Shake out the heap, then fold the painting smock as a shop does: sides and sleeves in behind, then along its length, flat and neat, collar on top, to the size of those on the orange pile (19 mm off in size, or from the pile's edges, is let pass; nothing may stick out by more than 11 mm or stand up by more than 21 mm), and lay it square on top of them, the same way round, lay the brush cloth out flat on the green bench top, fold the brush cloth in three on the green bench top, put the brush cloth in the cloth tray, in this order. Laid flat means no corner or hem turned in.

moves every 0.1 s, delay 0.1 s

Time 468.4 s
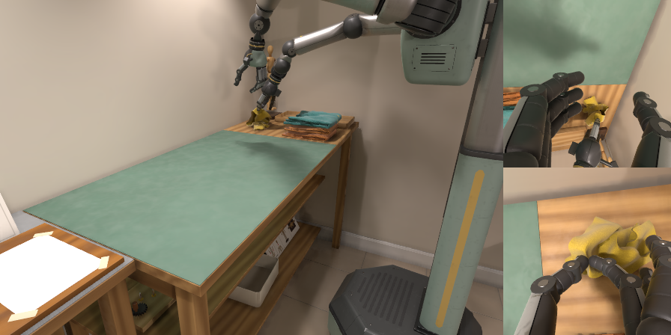C521 R510570637457587526551500586000t500493646i523578645m500509648r477578645e611479609 L500536567487597521412479543065t500570645i523487646m500487647r477487646e525454480

hold
hold
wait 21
R500485494500500501500 L497498486501500500500
R498472488501500502500 L494497472502500500500
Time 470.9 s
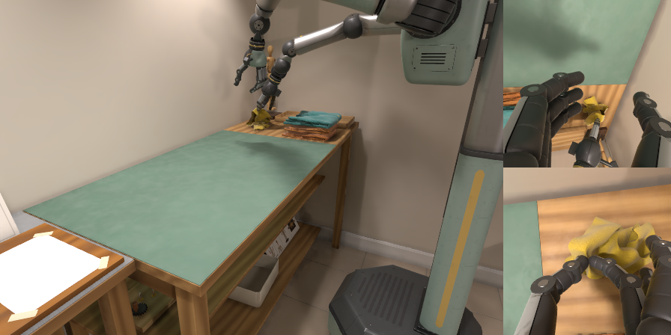C521 R510570637457587526551500586000t500493646i523578645m500509648r477578645e611479609 L500536567487597521412479543065t500570645i523487646m500487647r477487646e525454480

R497467484502499502500 L492496466503500500500
R497469483501499502500 L493496466503500500500
R497469486501499502500 L492497468503500500500
R497469487501499502500 L492498469502500499500
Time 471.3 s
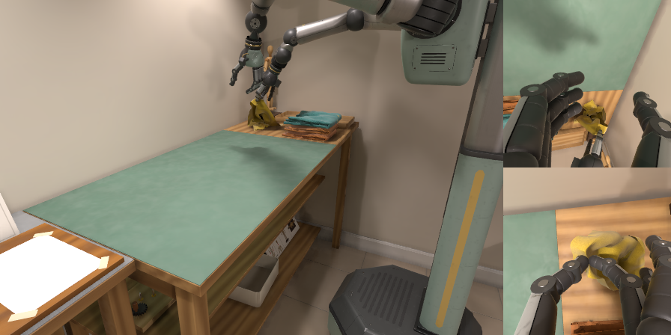C521 R508555630454584527550500586000t500493646i523578645m500509648r477578645e613472611 L496535552486596525412477542065t500570645i523487646m500487647r477487646e520454464

R498470487501499502500 L493497469502500499500
R498469487501499502500 L493496468502500500500
R498468486501499502500 L493496467502499500500
R498468485501499502500 L493496469503499500500e501501470
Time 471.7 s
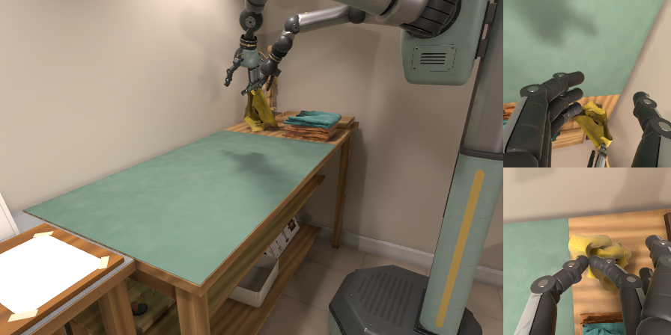C521 R506542625451582527549500587000t500493646i523578645m500509648r477578645e615464611 L492534538487595528412476541065t500570645i523487646m500487647r477487646e518455448

R500470484502499503500 L495497477503500500500
R501470483502498504500 L497498485502500500500
R502470483502498505500 L498499488502500500500
R502468483502498505500 L498498489502500500500
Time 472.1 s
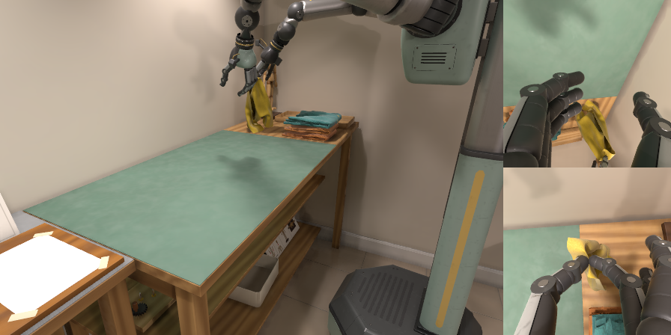C521 R505528617446579529547500588000t500493646i523578645m500509648r477578645e616457610 L490533529487594532412474539065t500570645i523487646m500487647r477487646e519456436

R501467482502498505500 L498498488502500500500
R501467482503498505500 L498497488502499500500
R502467483503498506500 L497497487502499500500
R502468484502498506500 L498498487503500500500
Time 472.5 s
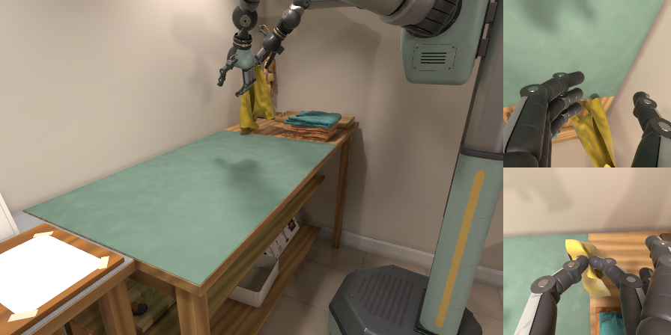C521 R505516611440574530545500590000t500493646i523578645m500509648r477578645e619451610 L488533524487593535412473538065t500570645i523487646m500487647r477487646e520458429

R502470484502498505500 L499498488503500500500
R501469483502498505500 L498498488
R501469484502498505500 L497497488502500501500
R502469484503498505500 L497497488503500501500
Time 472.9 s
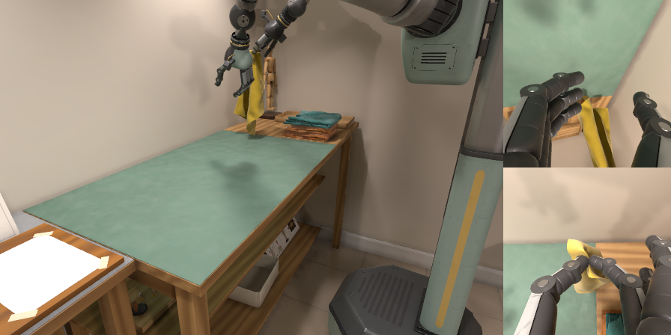C521 R505502603433568530542501591000t500493646i523578645m500509648r477578645e622445609 L487532519487592538411472537065t500570645i523487646m500487647r477487646e521460422

R502469483503498505500 L498498488502499500500
R502468482502498506500 L498498488502499500500
R501468483502498506500 L498498488502500500500
R501469483502498505500e502486491 L498498488502500500500
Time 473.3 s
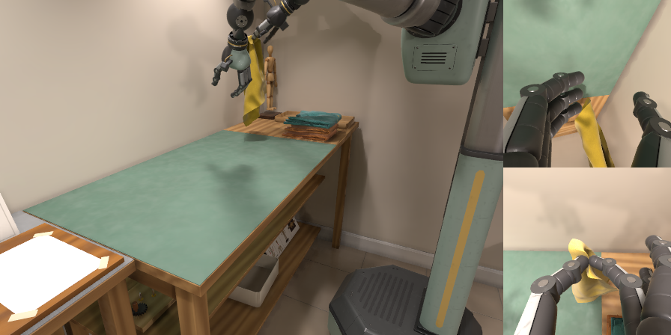C521 R505486595426560531539501592000t500493646i523578645m500509648r477578645e624439607 L485531513486590542411470535065t500570645i523487646m500487647r477487646e523462415

R501469483502498505500 L498498488502499500500
R501470484502498505500 L498498488502500500500
R502481491502499503500 L500498493502500500500
R502493498
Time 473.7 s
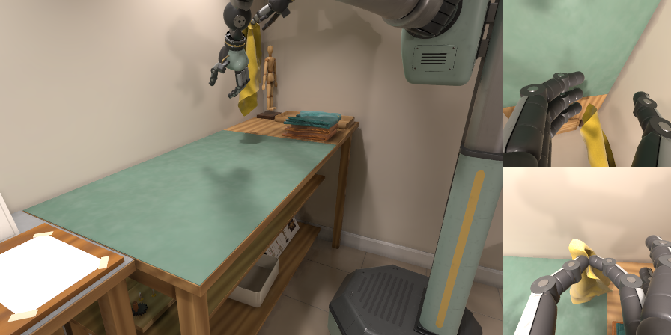C521 R504474587421553530536500593000t500493646i523578645m500509648r477578645e625433604 L483531507486588545411469534065t500570645i523487646m500487647r477487646e526464409

hold
hold
hold
hold
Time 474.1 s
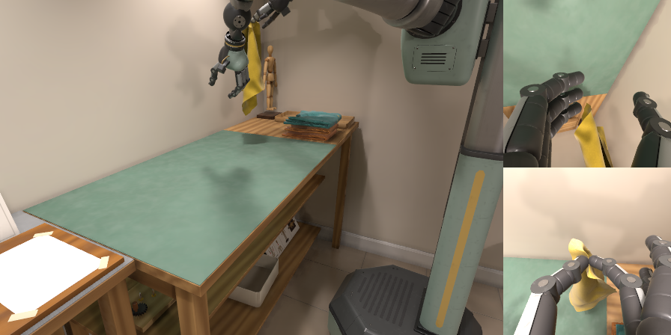C521 R504473588421553531536500593000t500493646i523578645m500509648r477578645e625433603 L483531508486588545411469533065t500570645i523487646m500487647r477487646e526465409

hold
hold
hold
hold
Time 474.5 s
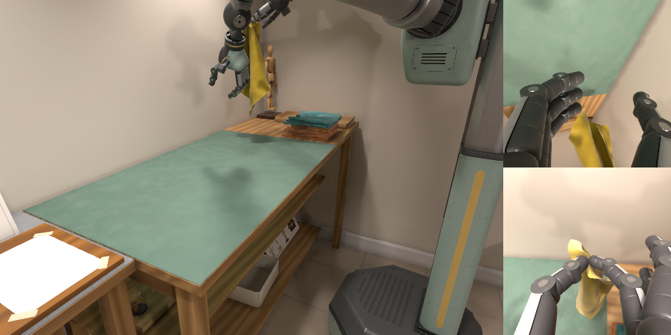C521 R504473587421553531536500593000t500493646i523578645m500509648r477578645e625432603 L483531507486588545411469533065t500570645i523487646m500487647r477487646e526465408

hold
R502499500
hold
hold
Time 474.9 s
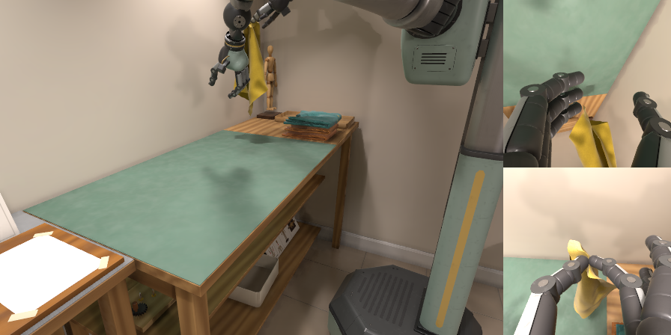C521 R504473588421553531536500593000t500493646i523578645m500509648r477578645e625432603 L483531508486588545411469533065t500570645i523487646m500487647r477487646e526465408

hold
hold
hold
hold
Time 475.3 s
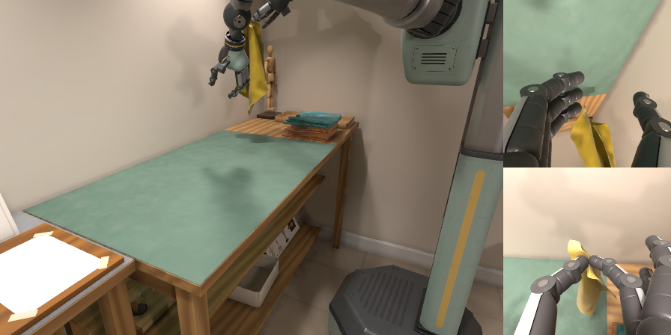C521 R504473587421553531536500593000t500493646i523578645m500509648r477578645e625432603 L483531508486588545411469533065t500570645i523487646m500487647r477487646e526465408

hold
hold
hold
hold
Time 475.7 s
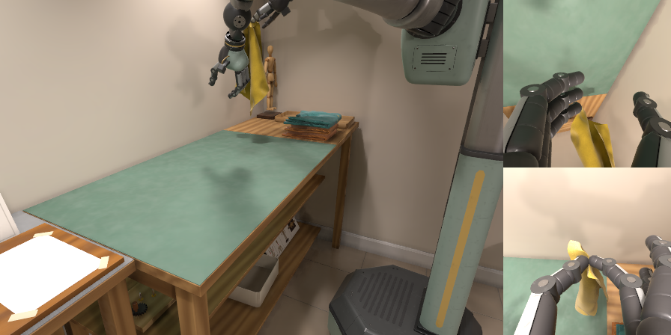C521 R504473587421553531536500593000t500493646i523578645m500509648r477578645e625432603 L483531508486588545411469533065t500570645i523487646m500487647r477487646e526465408

hold
hold
hold
hold
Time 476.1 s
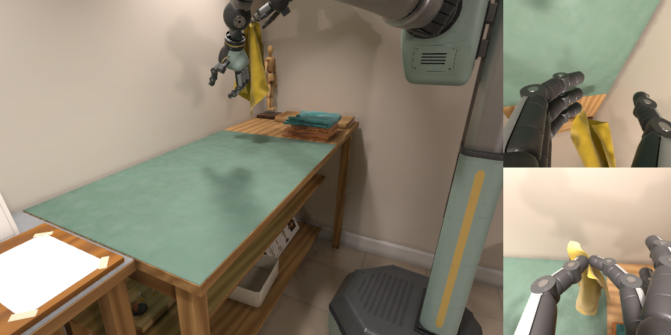C521 R504473588421553531536500593000t500493646i523578645m500509648r477578645e625432603 L483531508486588545411469533065t500570645i523487646m500487647r477487646e526465408

hold
hold
hold
hold
